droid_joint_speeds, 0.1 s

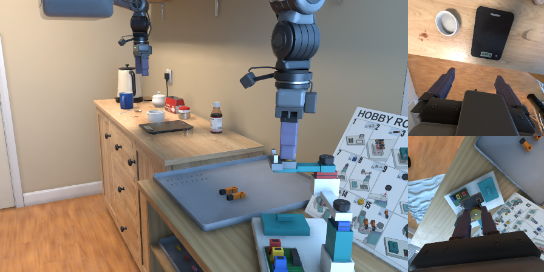R joints 20 94 -49 93 -61 2 133, 307 -616 224, 0 0 -100, 66 75 0, 26. L joints 5 91 -21 118 -75 -6 117, 319 473 283, 0 0 -100, 0 -100 0, 94. Torso joints 742. Base. Camera -132 -1178 441, 40 88 -26, 91 -42 0

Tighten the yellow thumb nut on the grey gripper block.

[0.00, 0.00, 0.00, 0.00, 0.00, 0.00, 0.00, 1.00, 0.00, 0.00, 0.00, 0.00, 0.00, 0.00, 0.00, 0.00, 0.000, 0.000, 0.000, 0.00]
